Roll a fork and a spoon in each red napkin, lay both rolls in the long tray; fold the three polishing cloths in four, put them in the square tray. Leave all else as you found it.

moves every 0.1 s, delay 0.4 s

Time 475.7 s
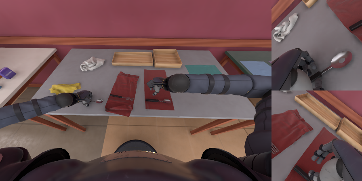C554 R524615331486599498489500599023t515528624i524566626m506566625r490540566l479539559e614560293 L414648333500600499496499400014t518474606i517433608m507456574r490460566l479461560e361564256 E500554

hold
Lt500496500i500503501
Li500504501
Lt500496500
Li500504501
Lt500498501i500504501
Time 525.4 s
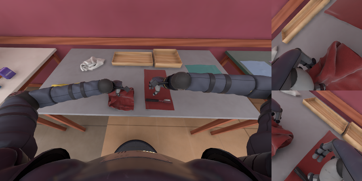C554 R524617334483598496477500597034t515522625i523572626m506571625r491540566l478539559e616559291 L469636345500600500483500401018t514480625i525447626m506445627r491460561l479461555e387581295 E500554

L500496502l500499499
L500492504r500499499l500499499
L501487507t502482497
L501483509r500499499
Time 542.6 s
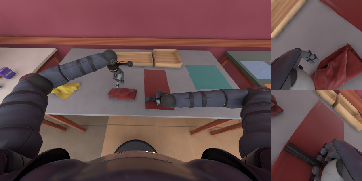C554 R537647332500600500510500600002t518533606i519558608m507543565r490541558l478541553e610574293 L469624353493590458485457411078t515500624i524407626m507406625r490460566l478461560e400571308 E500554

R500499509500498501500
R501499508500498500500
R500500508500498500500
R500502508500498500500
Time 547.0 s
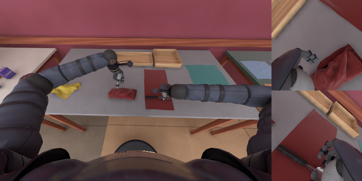C554 R543633335496600500502500600018t517524607i517570608m506544574r490540566l478539560e618565287 L469624353493590458485457411078t515500624i524407626m507406625r490460566l478461560e400571308 E500554

R505498497500499501500
R501499500
hold
hold
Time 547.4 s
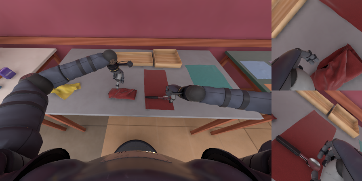C554 R551629330490599499493500600018t517524607i517570608m506544574r490540566l478539560e628560273 L469624353493590458485457411078t515500624i524407626m507406625r490460566l478461560e400571308 E500554

hold
Rt501498504i499503506m500500504
Rt501489513i500514515m499505523
Rt500476517i503527516m498528544
Rt499469511i506528509m498551543
Rt499477503i506518501m499548524
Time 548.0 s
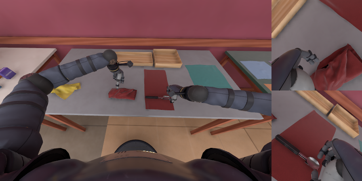C554 R552629329489599499493500600018t517524607i517570608m506544574r490540566l478539560e629559270 L469624353493590458485457411078t515500624i524407626m507406625r490460566l478461560e400571308 E500554

Rt498489499m503535506
Rt499495499m502517500
Rt499498499
R500500499t500504501i501496501m501495500 L502500499t500496500i500503500m500504500
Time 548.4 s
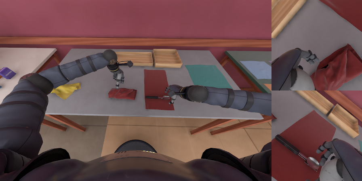C554 R552629329489599499493500600069t517500625i520598625m503570619r490540566l478539560e629559270 L469624353493590458485457411078t515500624i524407626m507406625r490460566l478461560e400571308 E500554

R502500497499499500500t500513501i501488501m500488500 L509500494502500498500t500488500i500511500m500512500
R503501495499499501500t500516501i500487501m500488500 L518501488505500496500t500488500i500511500m500512500
R504502493499499502500t500512500i500489500m500488500 L526501483507500495500t500489500i500511500m500512500
R506502492498498503500t500511500i500490500m500488500 L532501479508500494500t500499500i499500500m500501500
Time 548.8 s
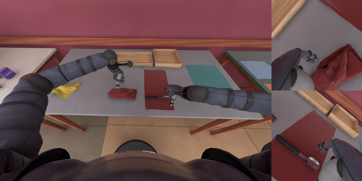C554 R552629329489599499493500600096t515488623i523605624m506605625r490540566l478539560e629559270 L469624353493590458485457411078t515500624i524407626m507406625r490460566l478461560e400571308 E500554

R507502492498498503500t500513500i500490500m500488500 L534502477508500494500t500494499i499503499m500503499r500500498l501500498
R506502492498499502500t500506500i500490500m500489500 L534502477509500494500t500497500i500504500m500503500r500500501l501500500e509508502
R505503491498499502500t500504500i500496500m500495500 L534502478509500494500t500496500r500500501e511508503
R505504492499499502500t500503500i500495500m500497500 L534502478508500493500t500497500i500501500r500500501
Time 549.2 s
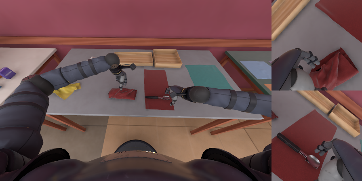C554 R553629327488599498491501600072t515504624i524591626m506591625r490540566l478539560e630559267 L477625349497593464483464408053t515488624i524419626m507420625r490460566l478461560e401573308 E500554

R504506492500499502500 L534502477508500493500t500499500i500501500
R503508493500499501500t500501500i500498500m500498500 L534503477508500494500
R502509494501499500500t500506499i500496499m500496499r500500498l501501498 L532507477508500495500
R501509495t500501500i500499500m501500500r501500500l501500500 L530513478507500496500
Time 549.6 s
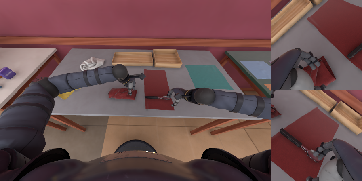C554 R555630324484599494489504599050t515514625i524579626m506577625r490540566l478539560e632558262 L492626339506597477480478404045t515483624i524423626m507423625r490460566l479461559e405577309 E500554

R500509495502500500500m500501500r500500501 L527520478505500498500e525517500
R500509496r500500501l500500501 L524523479503500500500
R500507497502500500500 L518519484502500500500
R500505498 L511513489502500500500
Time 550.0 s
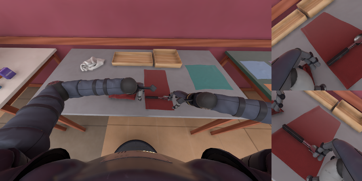C554 R557634320483598495487503599043t515517624i524576626m506575625r490540566l479539559e633558258 L508628330515598489479493403043t515482624i524424626m507424625r490460566l479461560e414584309 E500554

L504506495
R500501499
L500500500
R500500500
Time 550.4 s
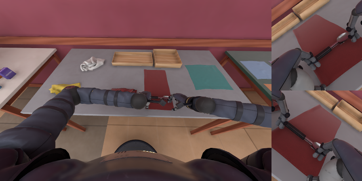C554 R557638319483598497487501599043t515518625i524576626m506576625r490540566l479539560e633560258 L518636321517598495478498402043t515482624i524424626m507424625r490460566l479461560e424592309 E500554

R500500500
R500503500 L500503500
R500507500 L500507501
R500510500501500500500 L499510501501500500500
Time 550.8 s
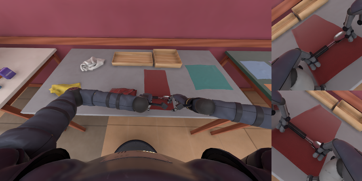C554 R557638318483598498487500599043t515517625i524576626m506576625r490540566l479539560e633560257 L520638320517598496479499402043t515482624i524424626m507424625r490460566l479461560e425593308 E500554

R500511501 L499511501
R499509500501500500500 L500509501501500500500
R499506500 L500506501
L500503500
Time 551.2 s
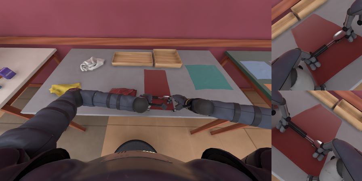C554 R557640319483599498487500599043t515517625i524576626m506576625r490540566l479539560e633561258 L520640320517598496478500402043t515482624i524424626m507424625r490460566l479461560e425594308 E500554

hold
hold
R500502502t500505500i500494500m500497501 L500501503t500496500i500505500m500504500
R500502504t500506500m500496501 L501501505m500505500
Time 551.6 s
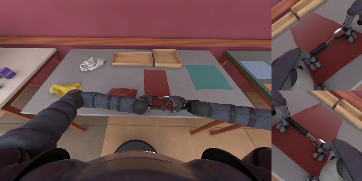C554 R557644319483599499487498599043t515517625i524576626m506575625r490540566l479539560e632562259 L520643321517599497478501402043t515482624i524424626m507424625r490460566l479461560e425596307 E500554

R500502506499500500500i500493500m500496501 L501501506499500500500t500496500i500505500m500504500
R499502506t500505500i500493500m500496501 L501501506t500496500i500506500m500504501
R499502506t500504500i500493500m500497501 L501501507t500496500m500504501e500496503
R500501506499500500500t500505500i500493500m500497501 L501501506499500500500t500496500i500506500m500503501
R500501506t499505500i500493500m500497501 L501501506t500496500i500506500m500504501
